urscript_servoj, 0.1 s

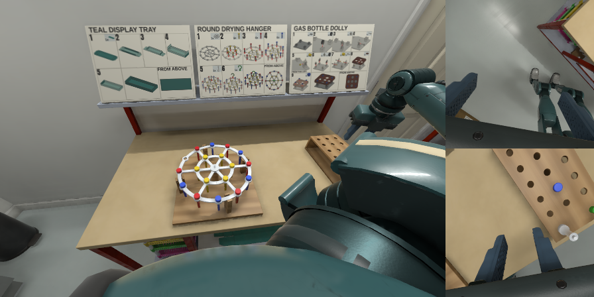R joints 106 127 -87 96 78 -95 20, 147 -693 1085, 13 -16 -98, -80 -60 -1, 35. L joints -23 116 27 103 114 -86 24, 406 398 1162, 0 0 -100, 0 -100 0, 110. Torso joints 479. Base. Head -37 42. Camera 96 -51 1414, 59 -45 -67, -61 -79 0
servoj([1.8538, 2.2133, -1.5269, 1.6759, 1.3568, -1.6622, 0.3553]) # right
rq_move(173) # right
servoj([-0.4054, 2.0317, 0.4783, 1.8003, 1.9883, -1.5052, 0.4171]) # left
rq_move(0) # left
set_torso([0.479])
set_base([0.000, 0.000, 0.0000])
set_head([-0.6529, 0.7279])

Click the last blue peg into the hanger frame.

servoj([1.8309, 2.1949, -1.4999, 1.4886, 1.3408, -1.6344, 0.2153]) # right
servoj([-0.4046, 2.0340, 0.4796, 1.7986, 1.9904, -1.5074, 0.4169]) # left
set_torso([0.478])
set_head([-0.6519, 0.7281])
